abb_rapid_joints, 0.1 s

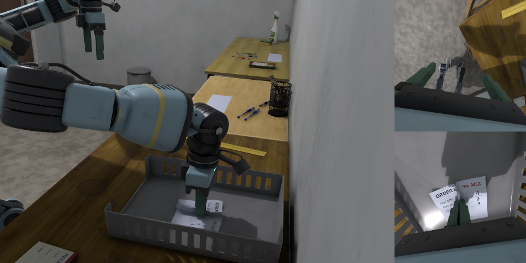R joints -20 104 36 83 101 -73 46, 471 -594 17, 0 0 -100, -70 -71 0, 2. L joints 140 8 -74 94 108 -107 91, 424 -19 262, 0 0 -100, 0 -100 0, 110. Torso joints 304. Camera 100 -1141 491, 50 77 -40, 85 -52 5
T_ROB_R: MoveAbsJ [-19.6,104.3,35.8,82.6,101.1,-73.2,45.8], vmax, fine, tool0;
T_ROB_R: g_MoveTo 2.1;
T_ROB_L: MoveAbsJ [140.1,8.5,-73.5,93.8,108.3,-107.0,90.5], vmax, fine, tool0;
T_ROB_L: g_MoveTo 110.0;
Set_torso [303.9];

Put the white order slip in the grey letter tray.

T_ROB_R: MoveAbsJ [-19.7,104.1,35.7,82.7,101.0,-73.1,45.8], vmax, fine, tool0;
T_ROB_R: g_MoveTo 5.3;
T_ROB_L: MoveAbsJ [140.1,8.4,-73.5,93.7,108.3,-107.0,90.5], vmax, fine, tool0;
